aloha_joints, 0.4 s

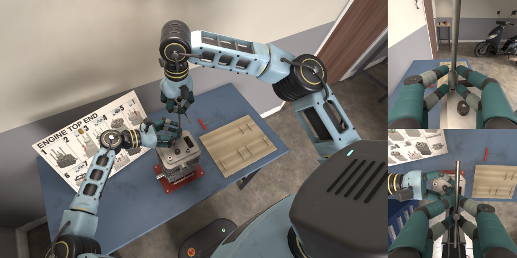R joints 114 4 -91 63 -68 101 -30, 493 20 434, 0 0 -100, 2 -100 0, 0, tips 19 2 127, 19 8 132, -19 7 132, -19 1 127. L joints 58 43 -65 87 -41 59 -170, 497 26 296, -10 -96 -26, -100 10 0, 10, tips 19 13 131, 19 -13 131, -19 -13 131, -19 14 131. Torso joints 773. Base. Camera 144 194 923, 44 -31 -84, -50 -86 6
[1.004, 0.755, -1.135, 1.514, -0.715, 1.023, -2.974, 0.09, 0.019, 0.013, 0.131, 0.019, -0.013, 0.131, -0.019, -0.013, 0.131, -0.019, 0.014, 0.131, 1.998, 0.070, -1.594, 1.101, -1.195, 1.765, -0.527, 0.00, 0.019, 0.002, 0.127, 0.019, 0.008, 0.132, -0.019, 0.007, 0.132, -0.019, 0.001, 0.127, 0.773, 0.000, 0.000, 0.000]

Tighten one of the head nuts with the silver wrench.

[1.004, 0.755, -1.135, 1.514, -0.715, 1.023, -2.974, 0.09, 0.019, 0.013, 0.131, 0.019, -0.013, 0.131, -0.019, -0.013, 0.131, -0.019, 0.014, 0.131, 1.982, 0.054, -1.602, 1.097, -1.204, 1.744, -0.521, 0.00, 0.019, 0.032, 0.100, 0.019, -0.042, 0.072, -0.019, -0.042, 0.072, -0.019, 0.041, 0.077, 0.773, 0.000, 0.000, 0.000]
